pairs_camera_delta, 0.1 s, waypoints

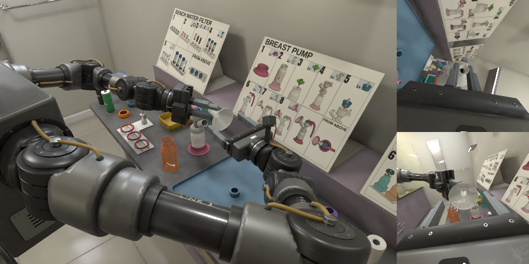R 79 -23 796, -54 -51 67, 84 -36 40, 91. L 44 -59 843, 96 24 -17, 11 -83 -55, 19. Base. Camera 710, -6 -81 -59

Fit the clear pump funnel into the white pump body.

R: position x=-8 y=-8 z=+11 rotation rx=+0.0 ry=+0.1 rz=+0.1 grip=-1 | L: position x=+0 y=+0 z=+0 rotation rx=+0.2 ry=+0.0 rz=+0.0 grip=-10 | base forward=+0 left=+0 turn_left=+0.0
